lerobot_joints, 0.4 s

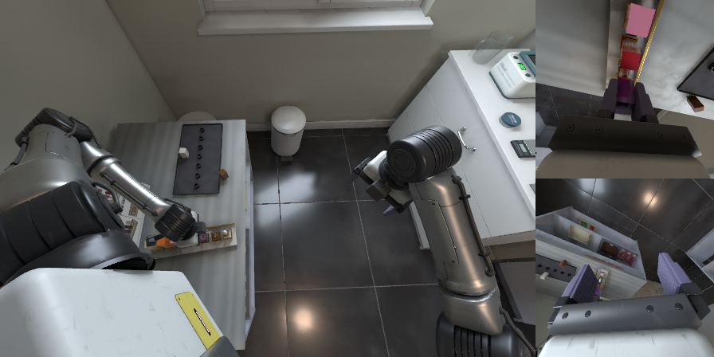R joints 62 8 -60 95 62 -115 73, 493 18 382, 0 0 -100, 0 -100 0, 94. L joints -13 69 -62 140 14 -72 44, 98 286 127, 0 0 -100, 52 85 0, 24. Torso joints 521. Base. Camera 198 45 856, 26 30 -92, 76 -65 0
{"right_j1.pos": 62.4, "right_j2.pos": 8.3, "right_j3.pos": -60.0, "right_j4.pos": 95.2, "right_j5.pos": 62.2, "right_j6.pos": -115.2, "right_j7.pos": 73.2, "right_grip.pos": 100, "left_j1.pos": -13.2, "left_j2.pos": 69.2, "left_j3.pos": -62.3, "left_j4.pos": 140.4, "left_j5.pos": 13.6, "left_j6.pos": -71.8, "left_j7.pos": 44.4, "left_grip.pos": 25, "t1.pos": 520.8, "forward.pos": 0.0, "left.pos": 0.0, "turn_left.pos": 0.0}

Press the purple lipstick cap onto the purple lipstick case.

{"right_j1.pos": 62.4, "right_j2.pos": 8.3, "right_j3.pos": -60.0, "right_j4.pos": 95.2, "right_j5.pos": 62.2, "right_j6.pos": -115.2, "right_j7.pos": 73.2, "right_grip.pos": 100, "left_j1.pos": -13.0, "left_j2.pos": 69.0, "left_j3.pos": -62.2, "left_j4.pos": 139.8, "left_j5.pos": 13.8, "left_j6.pos": -71.4, "left_j7.pos": 44.1, "left_grip.pos": 17, "t1.pos": 520.8, "forward.pos": 0.1, "left.pos": -0.1, "turn_left.pos": 0.0}
